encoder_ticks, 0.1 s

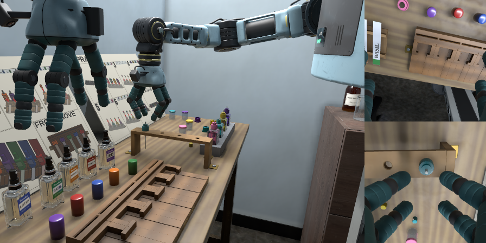R joints 76 26 -80 81 -103 91 -114, 527 -102 118, 0 0 -100, 98 -21 0, 28, tips 19 -22 131, 19 22 130, -19 22 131, -19 -22 131. L joints 89 50 -81 83 -92 98 -56, 538 285 219, 0 0 -100, 0 -100 0, 112, tips 19 66 131, 19 -66 131, -19 -66 131, -19 66 131. Torso joints 691. Base. Camera 349 613 301, 11 -96 -27, -99 -13 4
2910,2344,1133,2969,874,3083,747,28,19,-22,131,19,22,130,-19,22,131,-19,-22,131,3062,2613,1124,2998,1005,3162,1407,112,19,66,131,19,-66,131,-19,-66,131,-19,66,131,691,0,0,2048

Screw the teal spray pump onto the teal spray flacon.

2904,2337,1129,2954,869,3074,741,29,19,-22,131,19,22,130,-19,22,131,-19,-22,131,3062,2613,1124,2997,1005,3162,1407,112,19,66,131,19,-66,131,-19,-66,131,-19,66,131,691,0,0,2048
